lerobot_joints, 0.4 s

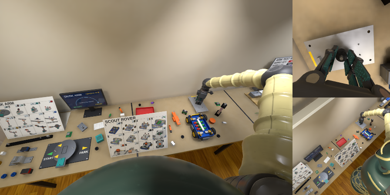R joints 95 53 35 68 118 45 -58, 758 -645 815, 0 0 -100, -86 50 0, 30. Torso joints 827. Base. Camera 130 -16 1674, 66 -12 -74, -18 -98 0
{"j1.pos": 94.8, "j2.pos": 53.0, "j3.pos": 35.2, "j4.pos": 68.1, "j5.pos": 118.2, "j6.pos": 45.2, "j7.pos": -58.0, "grip.pos": 27, "t1.pos": 826.5, "forward.pos": 0.0, "left.pos": 0.0, "turn_left.pos": 0.0}

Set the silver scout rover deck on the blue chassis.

{"j1.pos": 96.7, "j2.pos": 53.6, "j3.pos": 34.8, "j4.pos": 69.4, "j5.pos": 117.5, "j6.pos": 46.2, "j7.pos": -57.3, "grip.pos": 0, "t1.pos": 826.7, "forward.pos": 0.0, "left.pos": 0.0, "turn_left.pos": 0.0}
